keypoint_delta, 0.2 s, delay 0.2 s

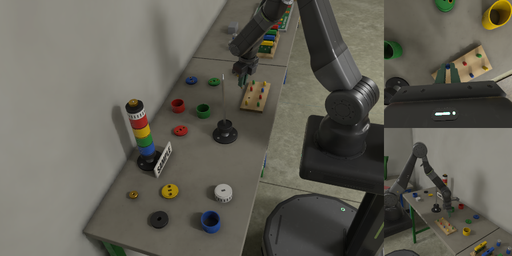R 133 825 1130, -12 98 12, 73 0 69, 11. Base. Camera 911, -7 69 72, 99 10 0

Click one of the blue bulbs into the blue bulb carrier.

R431497549506501502487500490 B500500500
